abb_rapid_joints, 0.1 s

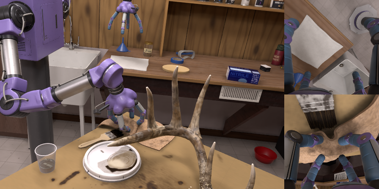R joints 16 34 105 90 -120 -32, 603 -357 29, 31 26 -91, 4 96 28, 63, tips 0 -41 176, 36 0 176, 0 42 178, -40 0 177. L joints 0 139 117 -68 83 -96, 443 406 298, 0 0 -100, 0 -100 0, 195, tips 0 110 179, 110 0 179, 0 -110 179, -110 0 179. Camera 698 -1289 583, -5 91 -41, 99 10 9
T_ROB_R: MoveAbsJ [16.3,33.6,104.6,90.1,-120.1,-31.5], vmax, fine, tool0;
T_ROB_R: g_MoveTo 63.4;
T_ROB_R: Set_thumb [0.0,-41.0,176.3];
T_ROB_R: Set_index [35.6,0.3,176.0];
T_ROB_R: Set_middle [-0.2,42.0,177.8];
T_ROB_R: Set_ring [-40.1,-0.1,177.5];
T_ROB_L: MoveAbsJ [-0.2,138.8,116.6,-68.3,83.1,-95.6], vmax, fine, tool0;
T_ROB_L: g_MoveTo 195.4;
T_ROB_L: Set_thumb [0.0,109.8,178.8];
T_ROB_L: Set_index [109.9,0.0,178.8];
T_ROB_L: Set_middle [0.0,-109.9,178.8];
T_ROB_L: Set_ring [-109.9,0.0,178.8];

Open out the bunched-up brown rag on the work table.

T_ROB_R: MoveAbsJ [16.4,33.8,104.4,90.6,-119.9,-31.5], vmax, fine, tool0;
T_ROB_R: g_MoveTo 67.2;
T_ROB_R: Set_thumb [0.0,-44.0,177.7];
T_ROB_R: Set_index [40.3,0.2,178.1];
T_ROB_R: Set_middle [-0.2,42.9,178.2];
T_ROB_R: Set_ring [-41.1,-0.1,178.1];
T_ROB_L: MoveAbsJ [-0.3,139.0,116.5,-68.1,83.0,-95.7], vmax, fine, tool0;
